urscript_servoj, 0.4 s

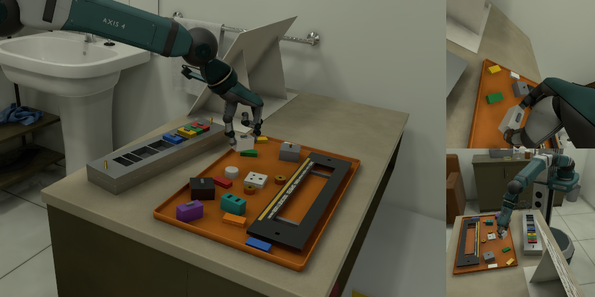R joints 96 65 42 35 -13, -15 -786 73, -13 -1 -99, 7 -100 1, 25, tips 15 19 124, 15 73 125, 7 45 63. Torso joints 559. Base. Camera -833 -372 475, 83 -37 -43, -38 -92 6
servoj([1.6756, 1.1421, 0.7263, 0.6098, -0.2196])
rq_move(188)
set_thumb([0.015, 0.019, 0.124])
set_index([0.015, 0.073, 0.125])
set_middle([0.007, 0.045, 0.063])
set_torso([0.559])
set_base([0.000, 0.000, 0.0000])

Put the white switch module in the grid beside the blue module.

servoj([1.7323, 0.9358, 1.0423, 0.5005, -0.2205])
rq_move(229)
set_thumb([0.017, 0.039, 0.120])
set_index([0.018, 0.053, 0.120])
set_base([0.000, 0.000, 0.0007])
